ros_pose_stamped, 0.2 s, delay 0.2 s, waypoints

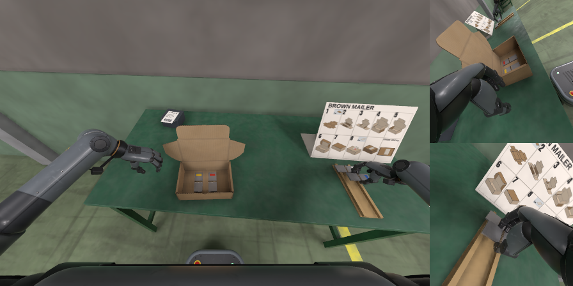R 446 -680 56, 0 0 -100, 100 -8 0, 35, tips 16 27 123, 26 78 124, 6 78 124, -14 43 56. L 439 269 145, 0 0 -100, -28 96 0, 40, tips 16 -18 124, 26 -75 125, 6 -75 124, -15 -75 121. Base. Head 0 49. Camera 128 0 668, 66 0 -75, 0 -100 0
right_pose: {position: {x: 0.4464, y: -0.6800, z: 0.0559}, orientation: {x: 0.735, y: 0.678, z: 0.000, w: 0.002}}
right_gripper: {position: 0.0345}
right_thumb: {thumb_x: 0.0164, thumb_y: 0.0270, thumb_z: 0.1230}
right_index: {index_x: 0.0264, index_y: 0.0778, index_z: 0.1244}
right_middle: {middle_x: 0.0056, middle_y: 0.0783, middle_z: 0.1244}
right_ring: {ring_x: -0.0136, ring_y: 0.0432, ring_z: 0.0562}
left_pose: {position: {x: 0.4391, y: 0.2694, z: 0.1447}, orientation: {x: 0.140, y: -0.990, z: 0.000, w: 0.002}}
left_gripper: {position: 0.0404}
left_thumb: {thumb_x: 0.0165, thumb_y: -0.0181, thumb_z: 0.1236}
left_index: {index_x: 0.0261, index_y: -0.0749, index_z: 0.1251}
left_middle: {middle_x: 0.0056, middle_y: -0.0751, middle_z: 0.1245}
left_ring: {ring_x: -0.0151, ring_y: -0.0753, ring_z: 0.1210}
base: {forward: 0.0000, left: 0.0000, turn_left: 0.000}
head: {pan: -0.002, tilt: 0.852}

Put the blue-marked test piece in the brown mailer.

right_pose: {position: {x: 0.4460, y: -0.6795, z: 0.0553}, orientation: {x: 0.734, y: 0.680, z: -0.002, w: -0.001}}
right_gripper: {position: 0.0197}
right_thumb: {thumb_x: 0.0188, thumb_y: 0.0476, thumb_z: 0.1169}
right_index: {index_x: 0.0254, index_y: 0.0662, index_z: 0.1227}
right_middle: {middle_x: 0.0056, middle_y: 0.0677, middle_z: 0.1220}
right_ring: {ring_x: -0.0134, ring_y: 0.0433, ring_z: 0.0562}
left_pose: {position: {x: 0.4400, y: 0.2700, z: 0.1442}, orientation: {x: 0.140, y: -0.990, z: 0.000, w: 0.002}}
left_gripper: {position: 0.0407}
left_thumb: {thumb_x: 0.0166, thumb_y: -0.0182, thumb_z: 0.1236}
left_index: {index_x: 0.0258, index_y: -0.0745, index_z: 0.1243}
left_middle: {middle_x: 0.0056, middle_y: -0.0757, middle_z: 0.1251}
left_ring: {ring_x: -0.0154, ring_y: -0.0746, ring_z: 0.1212}
base: {forward: 0.0000, left: -0.0001, turn_left: 0.000}
head: {pan: -0.005, tilt: 0.854}
